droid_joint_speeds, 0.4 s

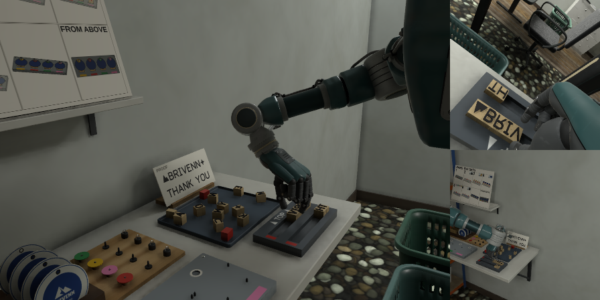R joints 35 61 -58 93 84 -107 -147, 340 -340 48, -2 -1 -100, -100 7 2, 16, tips 15 25 125, 15 69 126, 6 42 73, -10 41 65, -21 39 60. Torso joints 779. Base. Camera 87 390 412, 49 -83 -29, -87 -50 -3

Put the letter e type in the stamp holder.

[0.01, 0.03, 0.10, -0.08, 0.18, 0.01, 0.21, 0.84, 0.000, 0.000, 0.000, 0.000, 0.000, 0.000, 0.000, 0.004, 0.003, 0.000, -0.003, 0.001, 0.000, 0.000, 0.000, 0.000, 0.000, 0.000, 0.000]
